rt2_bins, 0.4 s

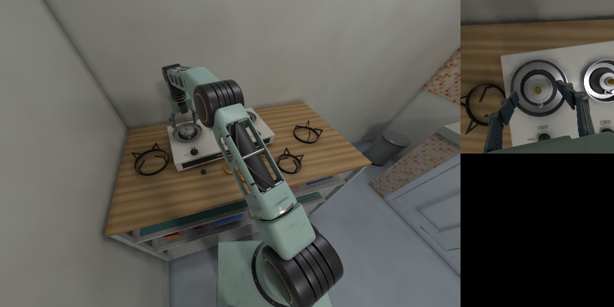R 660 350 997, 17 9 -98, 47 -88 1, 94. Camera -2 132 1513, 66 -2 -75, -3 -100 0

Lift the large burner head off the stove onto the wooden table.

0 129 128 121 128 128 128 81
